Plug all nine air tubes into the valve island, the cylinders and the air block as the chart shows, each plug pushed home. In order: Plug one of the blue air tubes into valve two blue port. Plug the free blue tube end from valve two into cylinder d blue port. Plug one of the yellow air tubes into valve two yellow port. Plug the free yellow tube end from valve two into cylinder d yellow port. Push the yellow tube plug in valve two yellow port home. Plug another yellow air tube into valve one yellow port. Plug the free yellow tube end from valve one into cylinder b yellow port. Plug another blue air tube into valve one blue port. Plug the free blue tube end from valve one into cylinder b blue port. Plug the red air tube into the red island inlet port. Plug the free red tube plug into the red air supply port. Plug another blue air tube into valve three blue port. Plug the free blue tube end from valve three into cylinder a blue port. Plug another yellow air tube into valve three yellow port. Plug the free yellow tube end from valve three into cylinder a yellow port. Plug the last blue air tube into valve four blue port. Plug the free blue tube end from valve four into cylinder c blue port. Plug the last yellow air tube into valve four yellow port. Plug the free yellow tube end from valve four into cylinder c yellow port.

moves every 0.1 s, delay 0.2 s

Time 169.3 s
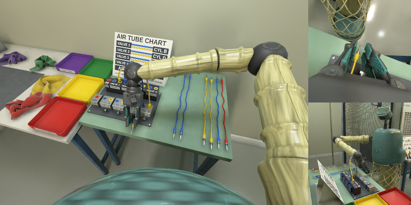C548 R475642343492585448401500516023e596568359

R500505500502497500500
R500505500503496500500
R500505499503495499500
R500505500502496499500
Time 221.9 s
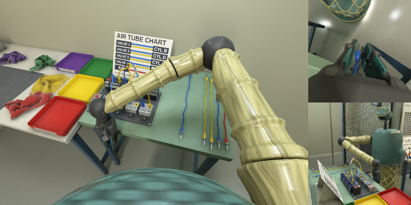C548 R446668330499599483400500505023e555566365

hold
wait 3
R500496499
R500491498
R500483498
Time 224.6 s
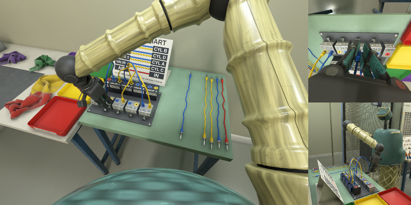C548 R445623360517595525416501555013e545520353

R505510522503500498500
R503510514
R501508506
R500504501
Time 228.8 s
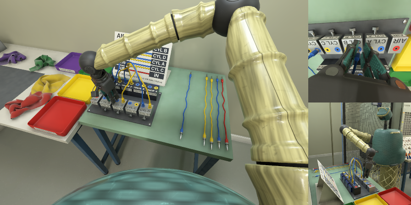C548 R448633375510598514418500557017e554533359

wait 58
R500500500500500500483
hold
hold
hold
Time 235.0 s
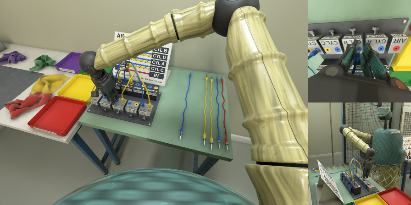C548 R447633375510598514418500557017e554533359

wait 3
R500501499
R500502499
R500504499
R499505499
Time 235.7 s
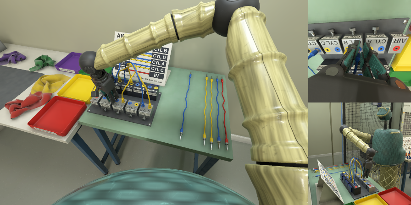C548 R448633375510598515418500557012e554533359

R499507500
R499508500
R499507500
R499507500
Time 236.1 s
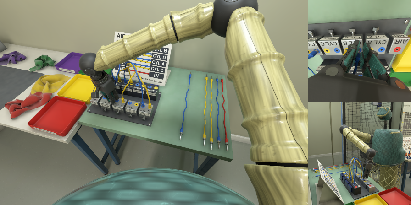C548 R447635375510598515418500557012e553533359

R499509500
R500510500
R500511500
R500510500
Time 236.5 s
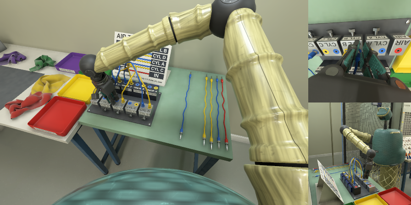C548 R447636375511598515418500557012e552534360

R500509500
R500508500
R500507500499501500500
hold
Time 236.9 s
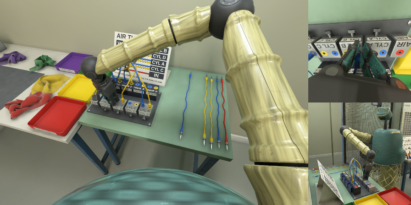C548 R447638375510598515418500557012e552535360

hold
R500507500499500500500
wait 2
R500504500
R500502500
R500499499
R500496499e503502500
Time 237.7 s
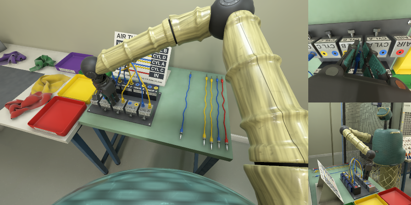C548 R447638375510598515418500557012e552535360

hold
hold
hold
hold
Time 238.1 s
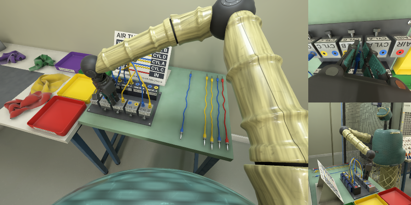C549 R448637374510598514418500557012e553535359

hold
R500499499500500500500
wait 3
R500500500500500500500
hold
hold
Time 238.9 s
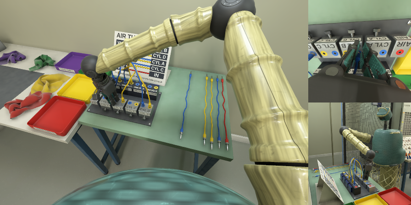C548 R447637375510598514418500557012e553536360

hold
R500499500500500500515
R500498499500500500511
R499497499
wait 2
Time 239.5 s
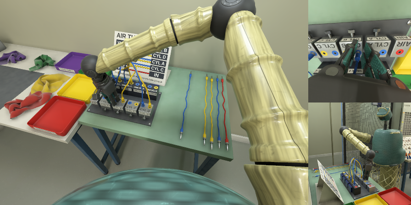C548 R447637375510598514418500557023e553535360

hold
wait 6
R499496498
R497491496
R495483493499500500500
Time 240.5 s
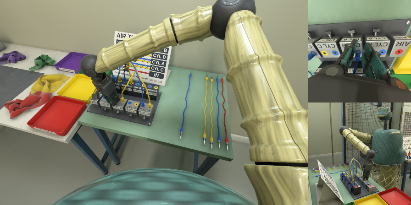C548 R447637374510598514418500557023e553535360

R493477489
R492473483497500501500
R492472477496500503500
R499475472495499503500
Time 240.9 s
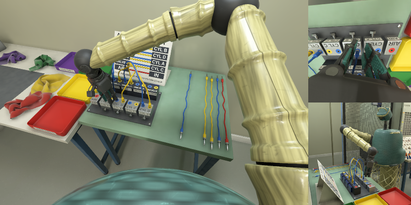C548 R445629371510599513418500557023e552531358

R507480468495497503500
R514485466495496503500
R519487466494496503500
R523489468494495503500
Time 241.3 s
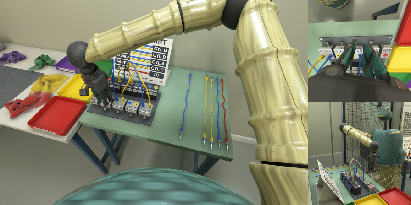C548 R446618358504600507416500555023e557527357

R526491470494495503500
R530493474493495503500
R533495478492495504500
R536498485492495504500
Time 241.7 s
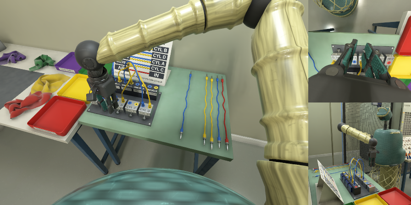C548 R456614344499600499413500549023e570526356

R539501489492495503500
R540500491492495502500
R539499492493495502500
R539500493493495502500
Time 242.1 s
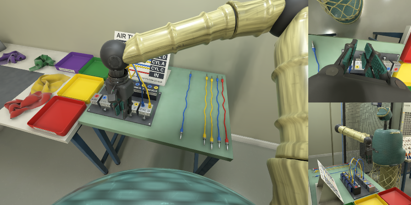C548 R472613338494599488409500542023e590531353

R540503494493495502500
R541502493493495502500e545520484
R541500492493496502500
R541501492494496501500
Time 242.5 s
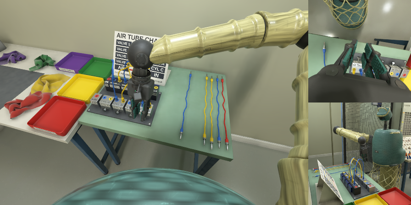C548 R489613335492597478406500535023e610537348

R539501492494496501500
R538502492493496501500
R539502492493497501500
R539502491493498502500
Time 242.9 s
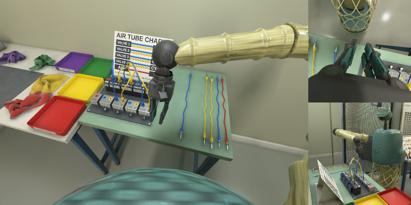C548 R506613331490595469404500530023e629544339

R539502491492498502500
R539502492492498501500e534518472
R540503492492499501500
R539504492492499501500
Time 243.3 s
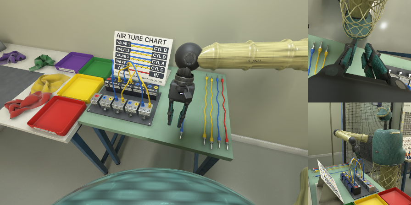C548 R523613327488590459404499526023e645550327

R539505494492499501500
R538506495491500502500
R537507495491500502500
R536509495491500501500
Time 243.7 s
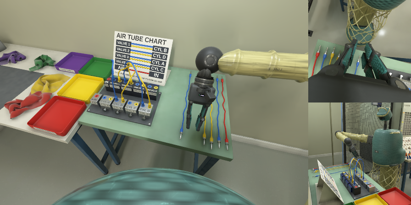C548 R540615324486585449403500526023e659557314

R535510497491500501500
R535512498491499502500
R536514499491499502500
R537515499491500502500
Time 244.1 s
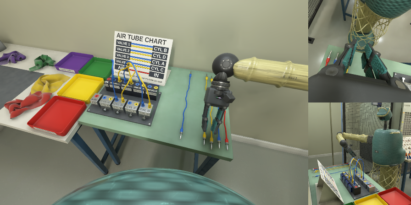C548 R556619323483577438403500526023e669563300

R536516500491500501500e511515479
R534519500492500501500
R531523502493499501500
R527527505494499501500
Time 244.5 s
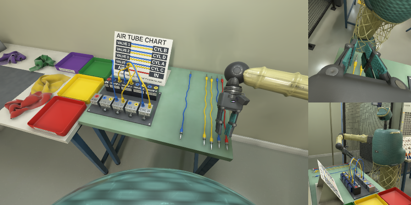C548 R571626322481567428403500526023e674569290

R522529508495500501500
R517529508496500500500
R514526506497499500500
R510518505498499500500
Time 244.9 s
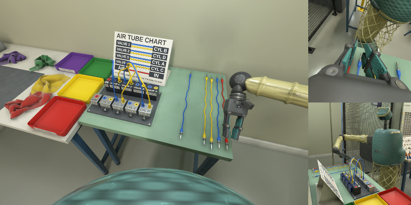C548 R583638325479560423404500526023e676574285

R506510503
R502504501
hold
hold
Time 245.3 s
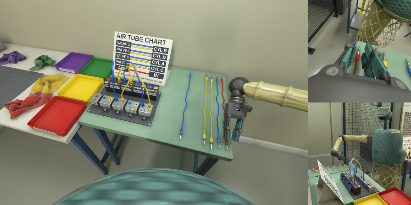C548 R587645327479557421403500525023e676576287

hold
hold
hold
R499499500
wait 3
R499500500
R499501500
R499502500
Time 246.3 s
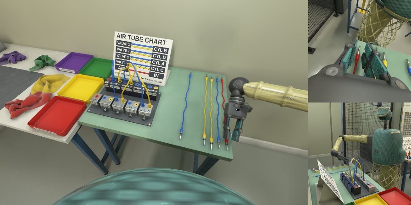C548 R587645327480558421403500525023e676576287

R499503499
R499504498
R499505498
R499505499
